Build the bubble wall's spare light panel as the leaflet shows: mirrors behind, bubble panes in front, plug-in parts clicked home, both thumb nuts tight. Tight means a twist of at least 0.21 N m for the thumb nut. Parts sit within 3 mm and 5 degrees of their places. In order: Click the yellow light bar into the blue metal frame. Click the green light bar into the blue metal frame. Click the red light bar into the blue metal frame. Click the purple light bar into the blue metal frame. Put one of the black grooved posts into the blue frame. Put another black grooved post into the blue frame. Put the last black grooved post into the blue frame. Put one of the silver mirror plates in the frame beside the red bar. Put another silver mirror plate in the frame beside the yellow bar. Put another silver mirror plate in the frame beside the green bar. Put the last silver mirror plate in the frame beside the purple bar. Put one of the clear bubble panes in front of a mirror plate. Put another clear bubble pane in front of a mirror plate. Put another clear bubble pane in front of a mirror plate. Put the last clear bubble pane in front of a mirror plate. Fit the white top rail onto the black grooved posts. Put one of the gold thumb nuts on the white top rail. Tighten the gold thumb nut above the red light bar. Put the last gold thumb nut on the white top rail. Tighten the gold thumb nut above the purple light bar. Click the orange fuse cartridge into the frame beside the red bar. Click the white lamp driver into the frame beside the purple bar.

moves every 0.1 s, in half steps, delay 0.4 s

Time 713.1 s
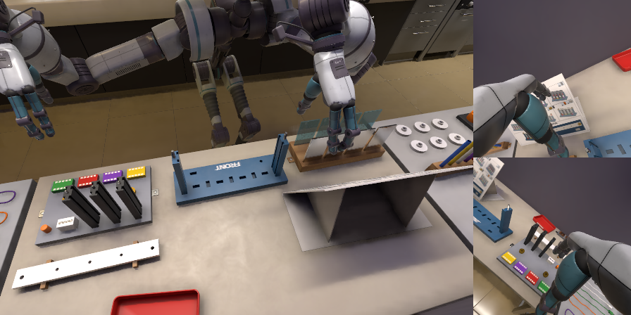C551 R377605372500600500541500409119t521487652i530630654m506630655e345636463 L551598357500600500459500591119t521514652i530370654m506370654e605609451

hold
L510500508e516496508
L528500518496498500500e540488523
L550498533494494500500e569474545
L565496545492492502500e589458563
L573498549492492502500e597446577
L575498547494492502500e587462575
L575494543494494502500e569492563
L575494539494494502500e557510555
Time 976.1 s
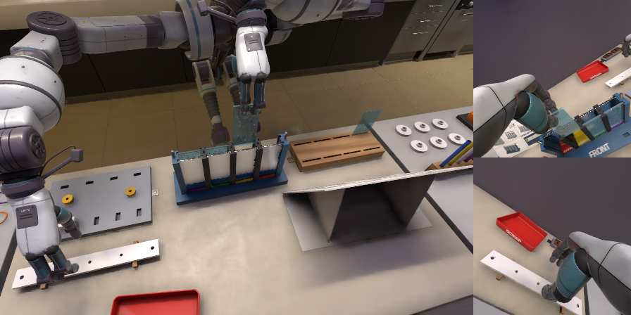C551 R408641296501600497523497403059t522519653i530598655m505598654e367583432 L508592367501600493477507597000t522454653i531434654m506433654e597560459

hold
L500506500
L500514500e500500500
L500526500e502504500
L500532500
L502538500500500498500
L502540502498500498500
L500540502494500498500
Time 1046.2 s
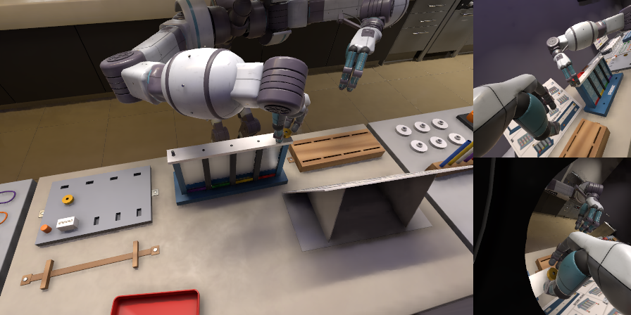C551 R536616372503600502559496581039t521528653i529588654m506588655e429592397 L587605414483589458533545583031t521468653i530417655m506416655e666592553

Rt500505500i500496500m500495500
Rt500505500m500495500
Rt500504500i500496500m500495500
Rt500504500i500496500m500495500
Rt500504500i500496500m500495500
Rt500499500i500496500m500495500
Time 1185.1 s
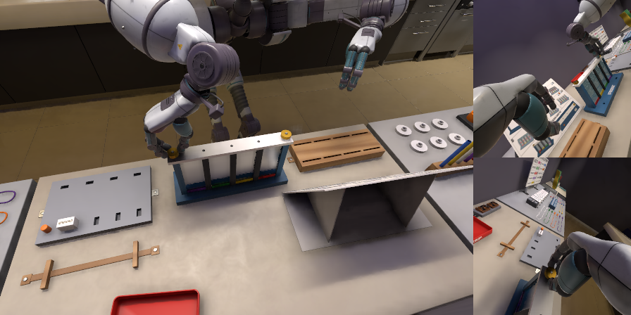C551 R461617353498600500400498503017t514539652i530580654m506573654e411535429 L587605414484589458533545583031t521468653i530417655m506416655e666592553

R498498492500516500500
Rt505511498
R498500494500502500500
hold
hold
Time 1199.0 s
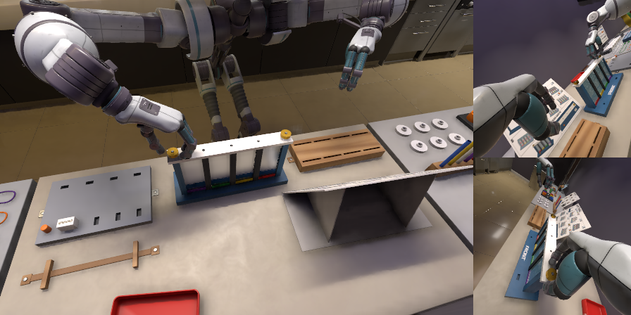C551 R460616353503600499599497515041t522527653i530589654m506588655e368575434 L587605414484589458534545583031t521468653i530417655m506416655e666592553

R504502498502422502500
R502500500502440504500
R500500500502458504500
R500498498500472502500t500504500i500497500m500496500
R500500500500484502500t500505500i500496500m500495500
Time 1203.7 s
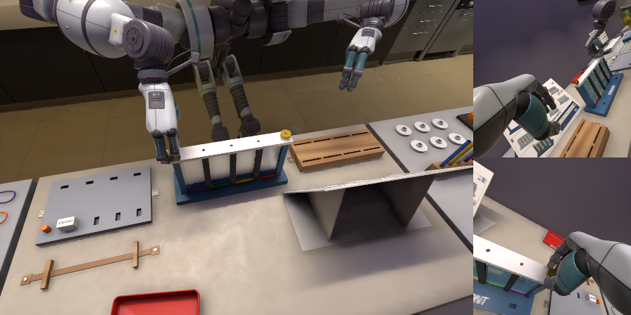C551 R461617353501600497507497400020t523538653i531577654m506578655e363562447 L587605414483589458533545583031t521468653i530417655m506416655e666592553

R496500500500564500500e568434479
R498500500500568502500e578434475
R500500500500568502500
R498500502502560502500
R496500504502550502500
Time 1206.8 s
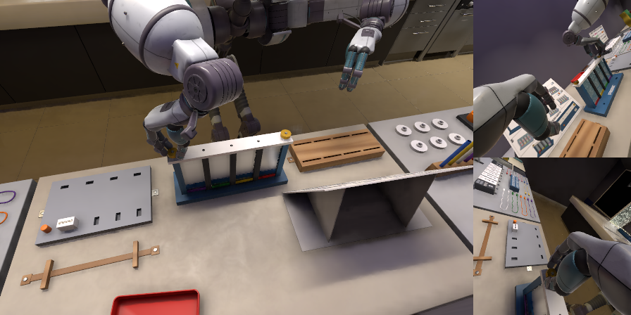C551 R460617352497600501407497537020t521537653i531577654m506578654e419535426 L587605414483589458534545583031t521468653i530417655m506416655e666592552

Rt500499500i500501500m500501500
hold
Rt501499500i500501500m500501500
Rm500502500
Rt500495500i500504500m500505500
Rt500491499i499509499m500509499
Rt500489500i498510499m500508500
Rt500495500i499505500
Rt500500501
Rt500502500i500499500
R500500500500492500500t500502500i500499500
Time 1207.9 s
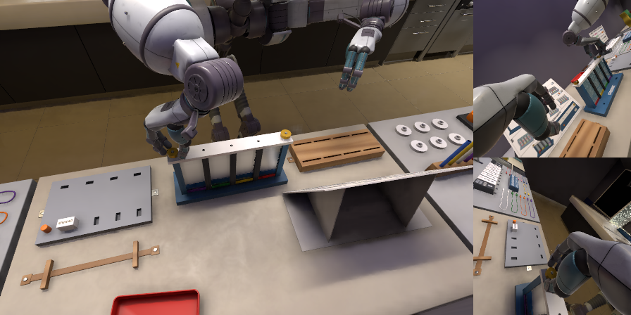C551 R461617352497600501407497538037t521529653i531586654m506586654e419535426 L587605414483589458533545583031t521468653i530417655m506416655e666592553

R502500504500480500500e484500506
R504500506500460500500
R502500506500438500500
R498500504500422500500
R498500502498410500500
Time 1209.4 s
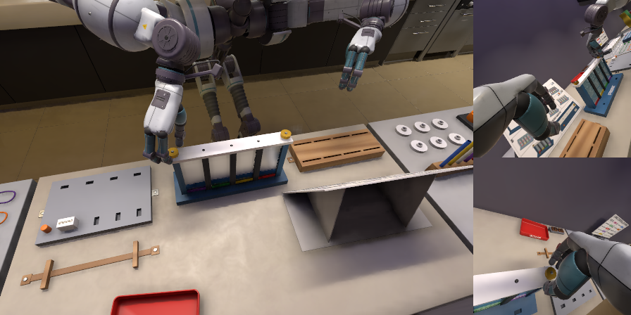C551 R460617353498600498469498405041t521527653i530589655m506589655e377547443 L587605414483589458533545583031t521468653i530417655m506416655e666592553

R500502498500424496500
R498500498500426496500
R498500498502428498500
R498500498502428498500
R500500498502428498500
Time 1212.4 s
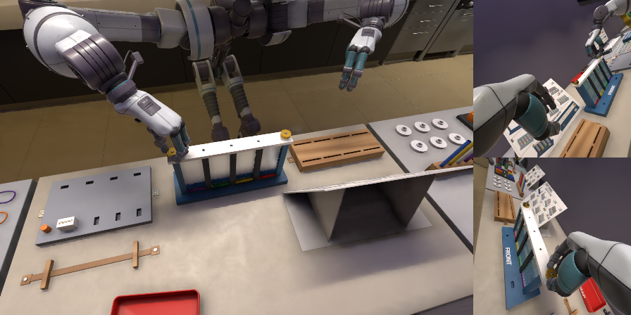C551 R460617353503600499586497449019t516537653i531577654m505575654e358577445 L587605414483589458533545583031t521468653i530417655m506416655e666592552

Rt513528491
hold
hold
hold
hold
Rt513529490
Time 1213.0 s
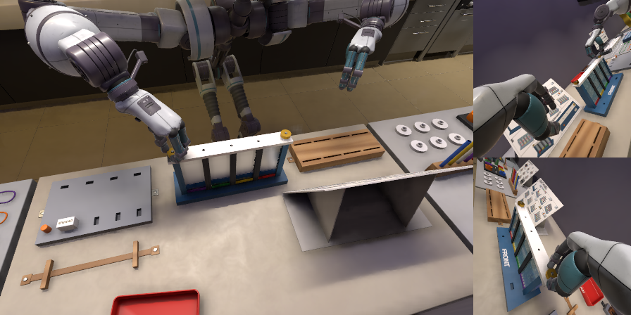C551 R460617353503600499584497446019t516537653i530577654m505575654e357577446 L587605414483589458533545583031t521468653i530417655m506416655e666592552

hold
hold
Rt514528490
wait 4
Rt510520494i499488496m500493497
Rt503506499i500496499m500498499
Rt500499500i500501500m500501500
hold
R500500500t501500500i499501500m500501500
R500500500500502500500t501500500m500501500
Rt501497500i500502500m500503500
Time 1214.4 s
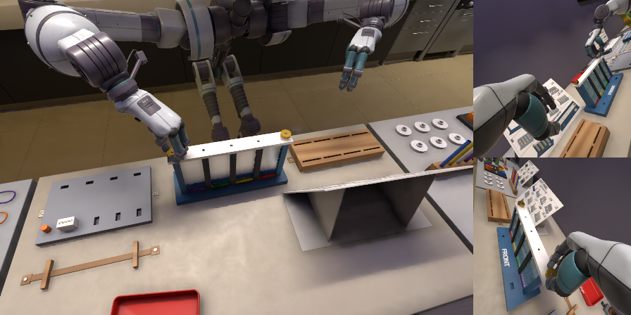C551 R460617353503600499584497446020t519536653i531578654m505575654e357577446 L587605414483589458533545583031t521468653i530417655m506416655e666592552

Rt501493500i500507500m500509500
Rt502490500i499512499m500512500
Rt502494500i499508500
Rt501498500i500503500m501505500
hold
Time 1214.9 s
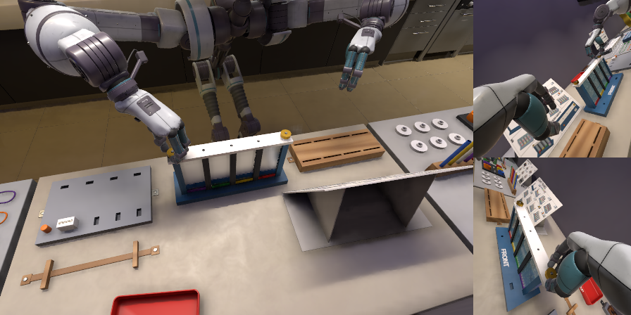C551 R460617353503600499584497445025t519534653i531581655m505578654e357577446 L587605414483589458533545583031t521468653i530417655m506416655e666592552

Ri500499500
hold
hold
hold
hold
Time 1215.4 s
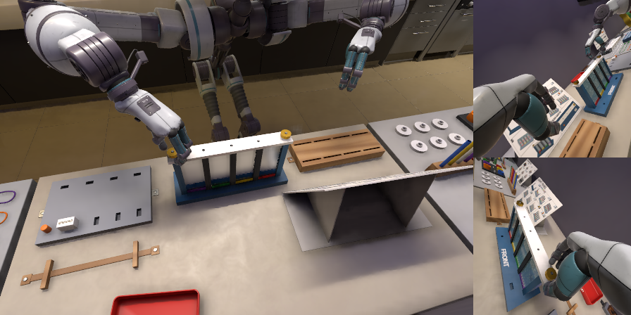C551 R460617353503600499584497445044t521526653i530590655m506590654e357577446 L587605414483589458533545583031t521468653i530417655m506416655e666592552

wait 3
R500488500
R500474500
R492464498498502502500
R480460494498504502500
R460466487498508500500
R440480479498510502500
R418494475498514502500
R406504473498516504500t500502500i500499500m500498500
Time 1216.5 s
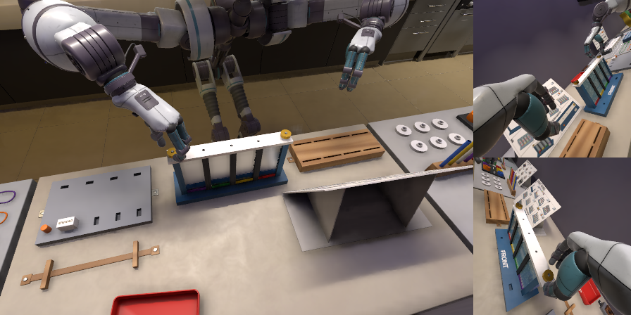C551 R459611352502600498583497444044t521526653i530590655m506590654e358575447 L587605414483589458533545583031t521468653i530417655m506416655e666592552

R406516471498518504500t500505500i500495500m500495500
R412526471496520506500
R416536469496520506500t500504500i500496500m500496500
R418542467496520506500m500499500
R418546467498520506500t501509498i500494499m500497499
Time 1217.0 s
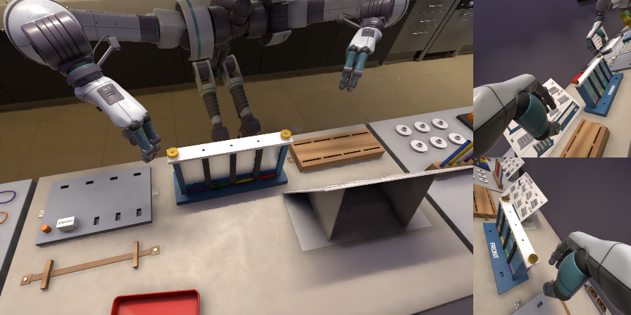C551 R442607347501600496577497436043t521526653i530589655m506590654e353582450 L587605414483589458534545583031t521468653i530417655m506416655e666592552

R418546467498520508500t500501500i500499500m500499500
R416544467496520508500t500503500i500498500m500498500
R414544467496520508500t500497501i500502500m500501500
R414544465496520506500i500502500
R417542461496520506500m500501500
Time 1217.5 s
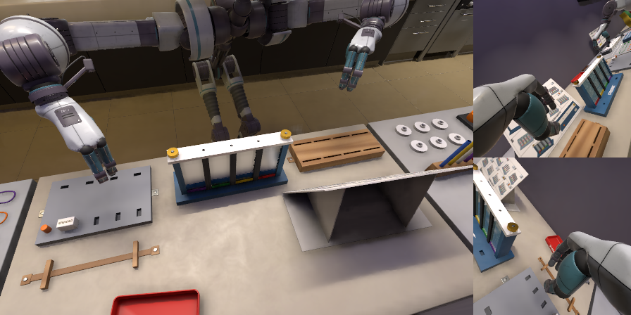C551 R418617338496600494564497423030t521533653i530583654m506584654e348595454 L587605414483589458533545583031t521468653i530417655m506416655e666592553

R418542463496520508500
R422540467496520508500t500499500
R428544471498518506500
R434550475498516506500
R444558479496510504500
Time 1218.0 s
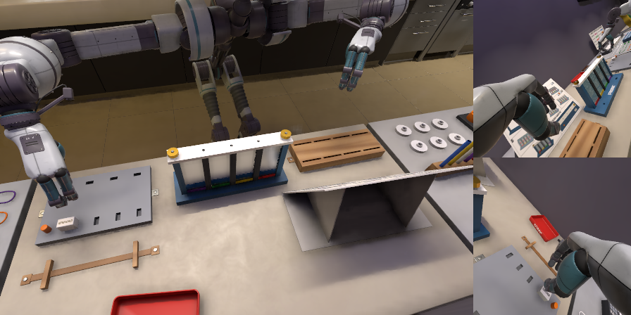C551 R395629328490599492548498412030t522533653i530583654m506584654e346604456 L587605414483589458533545583031t521468653i530417655m506416655e666592552

R456560483498506504500
R470552490
R484538494
R490528496
R494518496
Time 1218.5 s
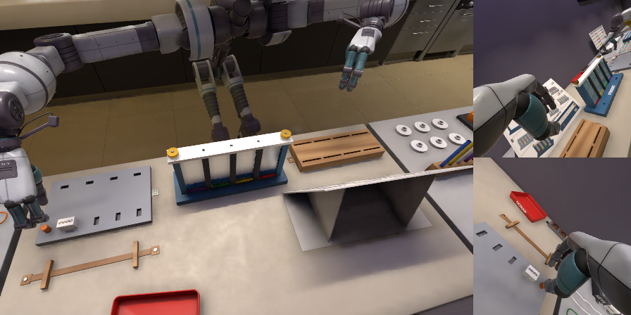C551 R375644321485599492534498406031t521532653i530584654m506584654e345609457 L587605414483589458533545583031t521468653i530417655m506416655e666592552

R496510498
R498504500
hold
hold
hold
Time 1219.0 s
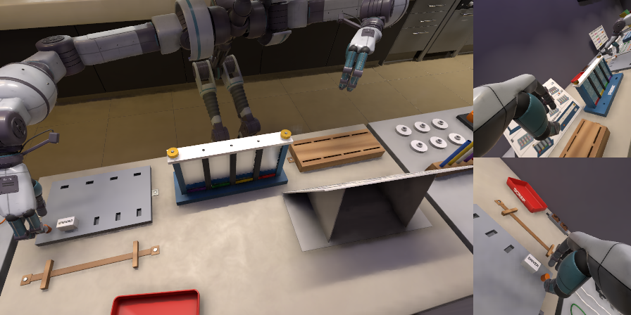C551 R371652319484598493533498406031t521532653i530584654m506584654e345611457 L587605414483589458533545583031t521468653i530417655m506416655e666592552

R500514500
R498526500t500501500i500499500m500499500
R498530500t500502500m499500500
R498524498t500506499i500497500m500499500
R498518500t500499500i500501500m500501500
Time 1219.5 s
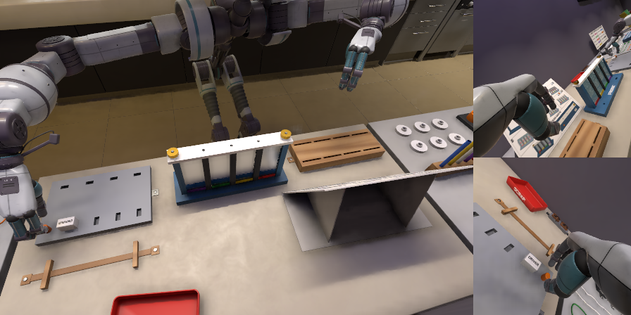C551 R371653319484598492533498406031t521532653i530584654m506584654e345611457 L587605414483589458533545583031t521468653i530417655m506416655e666592552

R498512500t500503500i500498500m500499500
R500508500t500498500i500500501
Rt500501500i500499500m500499500
Rt500498500
Rt500500501i500497500m500499501
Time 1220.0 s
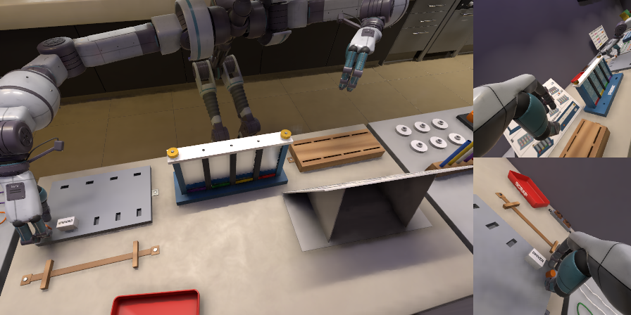C551 R370659319484598493533498406028t521535653i530583654m506584654e345613457 L587605414483589458533545583031t521468653i530417655m506416655e666592552

Rt500503500i500496500m500496500
Rt500504500i500495500m500495500
Rt500505500i500495500m500495500
Rt500504500i500495500m500495500
Rt500504500i500495500m500495500
Rt500504500i500495500m500495500
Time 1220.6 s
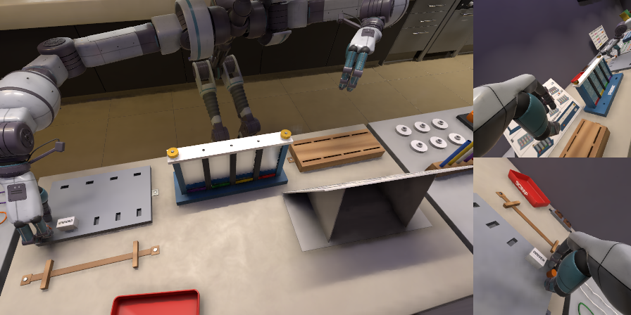C551 R370660319484598492534498406024t521535653i530579655m506581655e345613457 L587605414483589458533545583031t521468653i530417655m506416655e666592552

Rt500504500i500495500m500495500
Rt500502499i500498499m500499499
Rt501509497i500494497m500498498
Rt501516495i500490496m500496498
Rt501518494i499489496m500494498
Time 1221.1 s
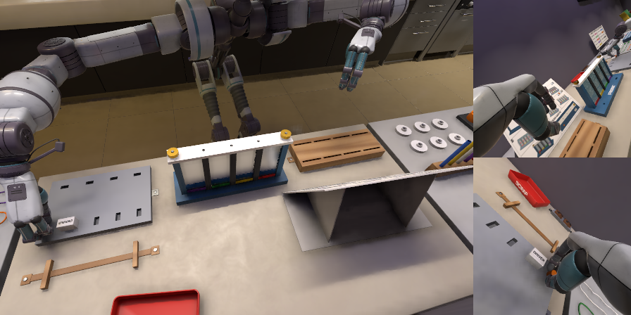C551 R370660319484598492534498406011t522542653i530572655m506574655e345613457 L587605414483589458533545583031t521468653i530417655m506416655e666592552

Rm501493497
Rt501513496i499491497m501493497
hold
hold
R500492502
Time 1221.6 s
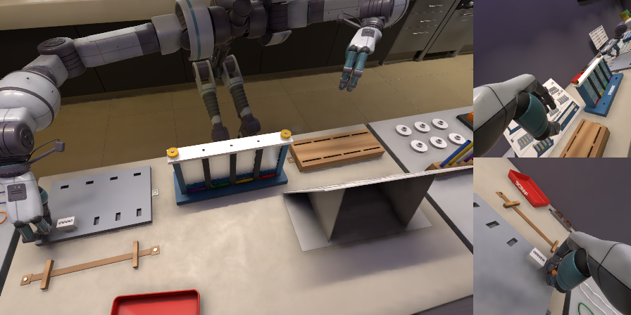C551 R370660319484598492534498406006t522545652i530569654m505573655e345613457 L587605414483589458533545583031t521468653i530417655m506416655e666592552

R500482502
R500474502
R504468506500498500500
R514464516500492500500e496508508
R524462526500486500500
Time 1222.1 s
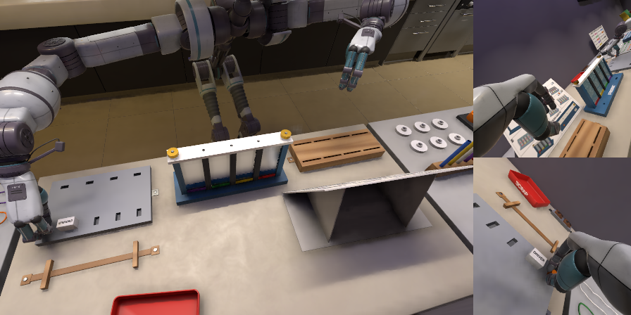C551 R370659319484598492534498406006t522545653i530569654m506573655e345613457 L587605414483589458533545583031t521468653i530417655m506416655e666592552

R538462537500478500500
R549464547500472500500t502516495i500490497m501492497
R559468553500468500500
R565476557502466500500i499490496e498528510
R571484559502464500500e498520510
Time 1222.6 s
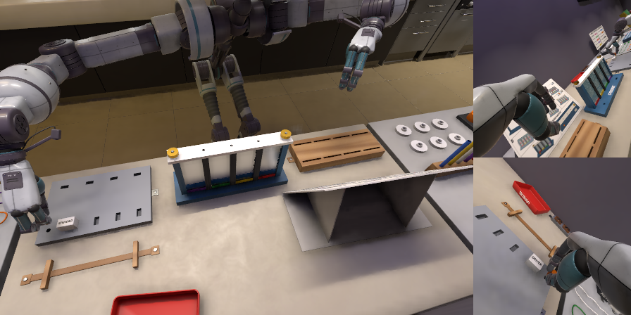C551 R374649323484598491541498409006t522545653i530569654m506573654e344618459 L587605414483589458534545583031t521468653i530417655m506416655e666592553

R573490561502464498500
R575492561502464498500
R577496561504462500500
R577496563504462500500
R575496563502464498500
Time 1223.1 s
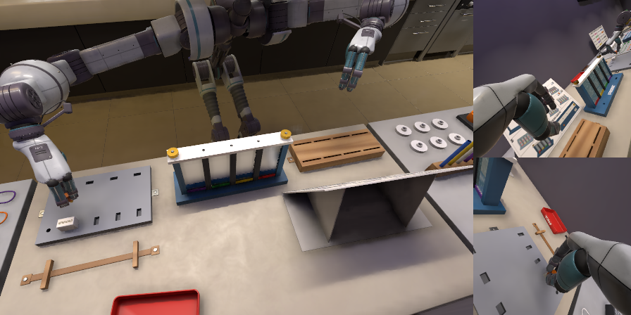C551 R389643337487598486564498423006t522544653i530568654m506573655e343627463 L587605414483589458533545583031t521468653i530417655m506416655e666592553

R575496561502464498500
R575498561502464498500
R579498557502466498500
R585502553504466498500e498470490
R593502547504468498500e498450484
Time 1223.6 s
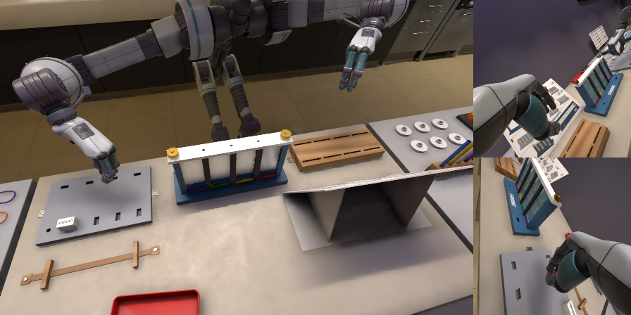C551 R412641355493598482588498452006t522544653i530568654m506573655e344633464 L587605414483589458534545583031t521468653i530417655m506416655e666592553

R597502541502470498500e500436478
R598504537502470498500
R598508533502470498500
R596506529500472498500
R594506529500474498500
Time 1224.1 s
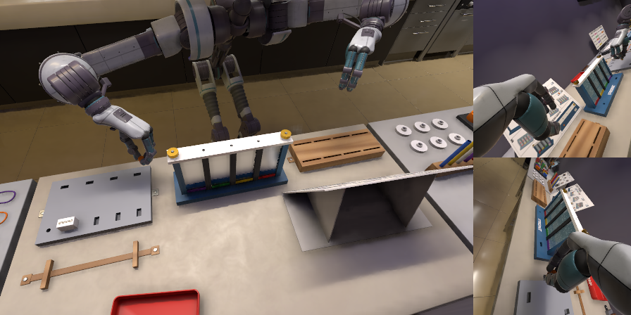C551 R432641368498598482598498479006t522544653i530568654m506572655e344628462 L587605414483589458534545583031t521468653i530417655m506416655e666592553

R596506529500476498500
R598506525502482498500
R602504519502486498500
R606502515500490498500
R606506517500492496500
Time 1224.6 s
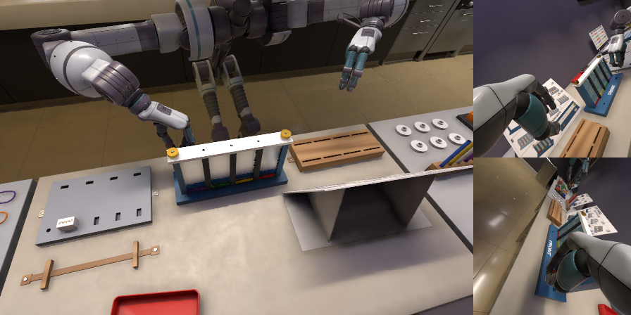C551 R461642378502598482600499507005t522544653i530568654m506572655e349593452 L587605414484589458534545583031t521468653i530417655m506416655e666592552

R606510521500492496500
R606514519500492498500
R606514515500494498500
R600516507500496498500
R590520497500496498500i500492497m500492496
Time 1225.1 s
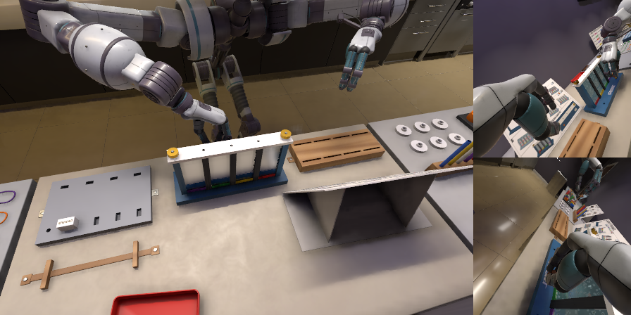C551 R486643383504598483598499518005t522544653i530568654m506572655e364572441 L587605414484589458533545583031t521468653i530417655m506416655e666592552

R576524489
R562526485
R544524487
R528520490
R514514494498500498500
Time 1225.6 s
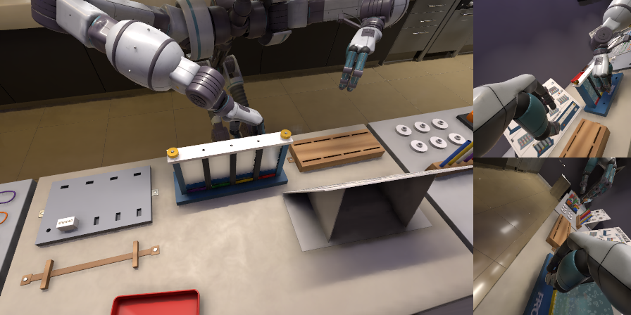C551 R513647386505599483597499523005t522545653i530568654m506572655e387559426 L587605414484589458533545583031t521468653i530417655m506416655e666592552

R504510498
R498506500
R498504500
hold
Rt500515495
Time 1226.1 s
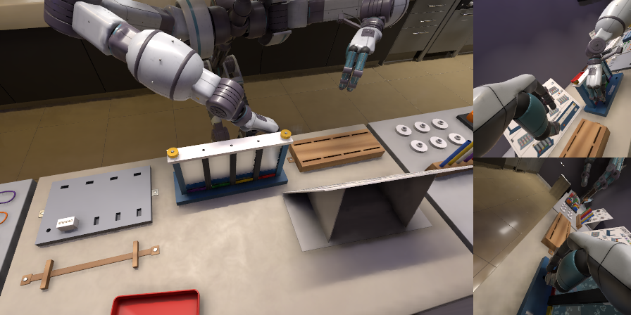C551 R524653383506598483597499524005t522545653i530568654m505572654e398558419 L587605414483589458533545583031t521468653i530417655m506416655e666592552

hold
hold
L490514496498498502500
L478534490494498504500
L466554482490498504500
L460568475488496504500
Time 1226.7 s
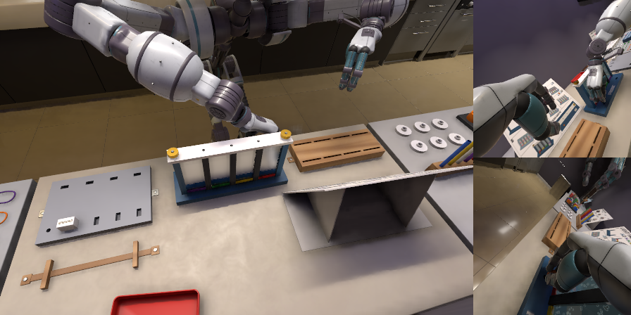C551 R524654383506598483597498524005t522545653i530568654m505572654e398559419 L587605414483589458533545583031t521468653i530417655m506416655e666592552

L454576473488496504500
L450576471486498504500
L452574471486498506500e499558456
L454574475486496506500e497568456
Re502500500 L454574475486496504500
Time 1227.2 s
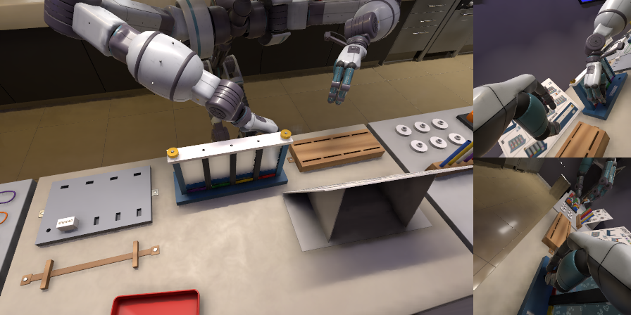C551 R524654383506598483597498523005t522545653i530568654m505572654e398559419 L578620409482585450529553579031t521468653i530417655m506416655e667599546

L456572473486496504500
L462556477488498504500
L472546486492498504500
R500500500 L482530490494498502500
L488520492494498502500
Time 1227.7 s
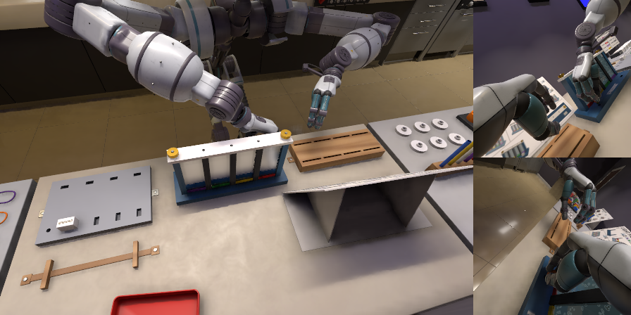C551 R524653383506598483597498523005t522545653i530568654m505572654e398558419 L565639401480577440525564573031t521468653i530417655m506416655e665618533

L494512494
L498508496
hold
hold
hold
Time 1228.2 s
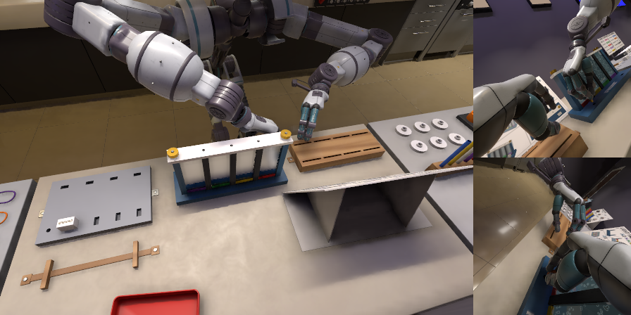C551 R524654383506598483597498523005t522545653i530568654m505572654e398558419 L560647398479573435522568570031t521468653i530417655m506416655e663629529

R502504500500500504500
R502506500500500508500
R502506500498500508500t499515495m501491496
R502506502498500508500
R502504502
R500504500500500504500
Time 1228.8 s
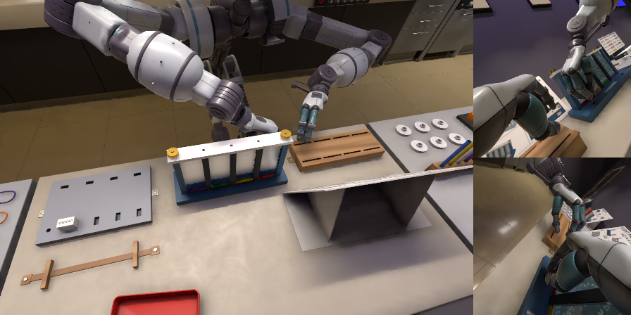C551 R524654383504598483597500523005t522545653i530568654m505572654e400557419 L560647397479573435522568570031t521468653i530417655m506416655e663631529

hold
hold
R502500502
hold
R500500500
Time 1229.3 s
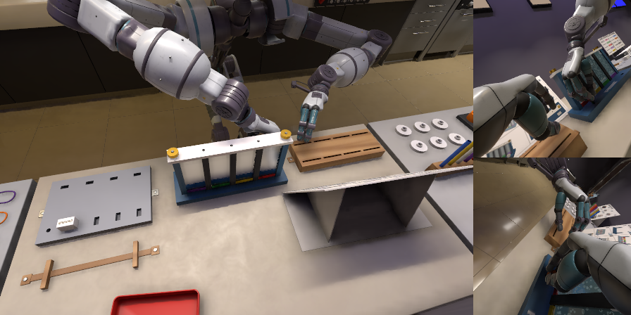C551 R524656384499598482597505523005t522545653i530568654m506572654e403554419 L560647397479573435522568570031t521468653i530417655m506416655e663631529

hold
hold
hold
hold
R500502500
R500504500
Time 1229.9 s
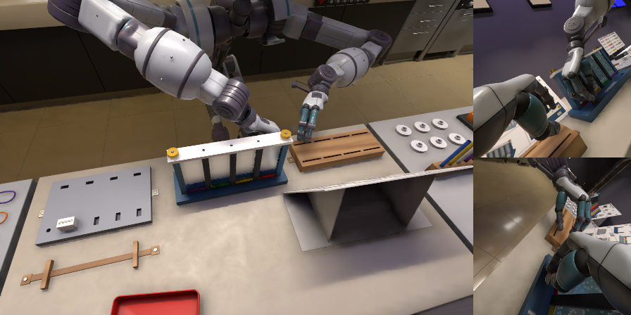C551 R524656384499598482597506523005t522545653i530568654m506572654e404554419 L560647397479573435522568570031t521468653i530417655m506416655e663631529

R500504500
R500504500
R500506500
hold
R500504500
hold
R500504500
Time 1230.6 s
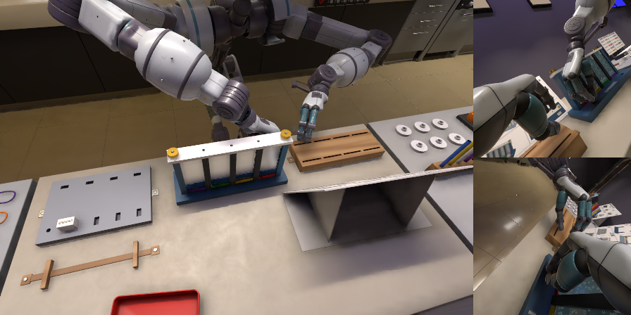C551 R524656384499598482597506523005t522545653i530568654m506572654e404554418 L560647397479573435522568570031t521468653i530417655m506416655e663631529

hold
hold
R500502500
hold
Rt499518493i499491496m501490494
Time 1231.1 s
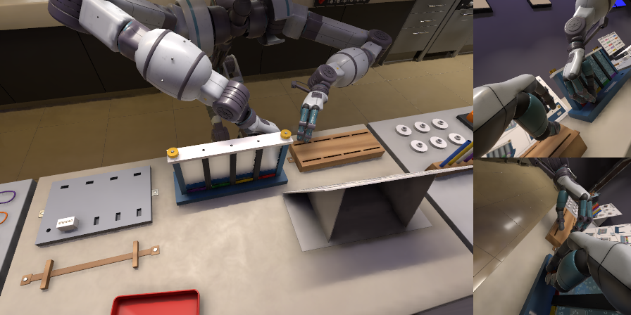C551 R524657384499598482597506523005t522545653i530568654m506572654e404554418 L560647397479573435522568570031t521468653i530417655m506416655e663631529

R500504500t500523491i499488495m501488494
R502506500t500524491
R502506498t500524490i499487495m501487494
R502506498 L500500498
R500508498
R500512498
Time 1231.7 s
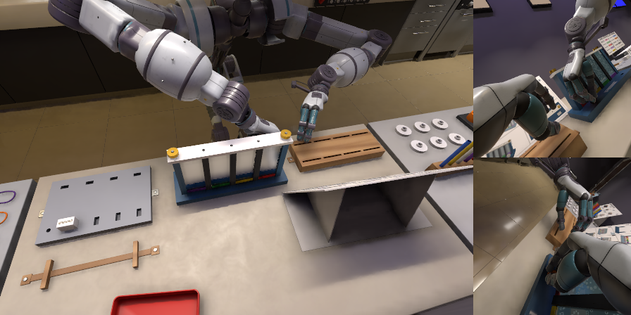C551 R524657384499598482597506523004t522545652i530567654m506572654e404554418 L560647397479573435522568570031t521468653i530417655m506416655e663631529

R500514498
R500516498e506500496
R500518498e506500496
R500516498
R498518498
